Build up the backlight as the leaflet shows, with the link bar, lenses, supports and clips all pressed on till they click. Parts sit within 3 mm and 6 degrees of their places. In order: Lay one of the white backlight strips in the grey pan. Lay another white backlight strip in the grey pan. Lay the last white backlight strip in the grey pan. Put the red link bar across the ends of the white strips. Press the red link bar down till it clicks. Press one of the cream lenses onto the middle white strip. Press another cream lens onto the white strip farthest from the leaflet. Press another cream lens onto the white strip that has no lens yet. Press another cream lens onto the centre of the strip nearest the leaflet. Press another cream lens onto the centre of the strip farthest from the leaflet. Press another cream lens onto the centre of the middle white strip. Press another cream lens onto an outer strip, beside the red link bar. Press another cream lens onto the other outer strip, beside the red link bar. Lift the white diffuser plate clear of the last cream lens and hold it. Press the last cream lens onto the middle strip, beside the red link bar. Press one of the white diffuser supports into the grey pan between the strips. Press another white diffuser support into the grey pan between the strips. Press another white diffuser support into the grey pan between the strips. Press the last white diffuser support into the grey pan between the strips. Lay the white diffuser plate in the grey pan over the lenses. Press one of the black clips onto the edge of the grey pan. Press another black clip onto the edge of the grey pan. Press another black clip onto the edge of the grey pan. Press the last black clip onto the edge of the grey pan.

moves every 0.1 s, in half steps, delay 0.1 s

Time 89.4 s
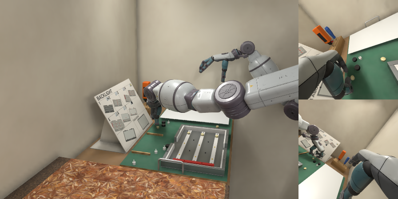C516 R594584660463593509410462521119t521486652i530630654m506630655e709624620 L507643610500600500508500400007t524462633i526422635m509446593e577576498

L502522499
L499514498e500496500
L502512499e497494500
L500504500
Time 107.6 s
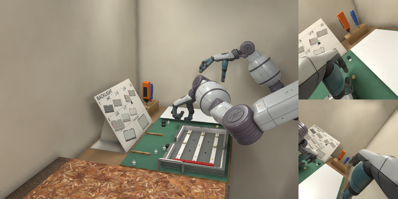C516 R594584660463593509410462521119t521486652i530630654m506630655e709624620 L543640610501600499590499455007t524461633i526422635m509446592e583595482

L498510501
hold
L500502500
hold
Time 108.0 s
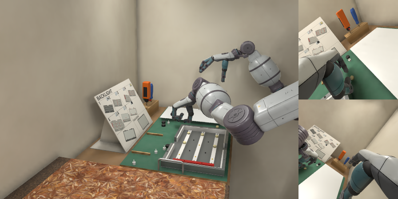C516 R594583659463593509410462521119t521486652i530630654m506630655e709624620 L543642610500600500590500457007t524461633i526422635m509446592e584596484

hold
L500514503
L501526504
L502528503
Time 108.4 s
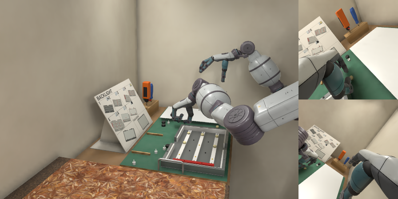C516 R594584660463593509410462521119t521486652i530630654m506630655e709624620 L543644611500600500590500457007t524461633i526422635m509446592e585596484

L501520502
L500516500
L502512499
hold
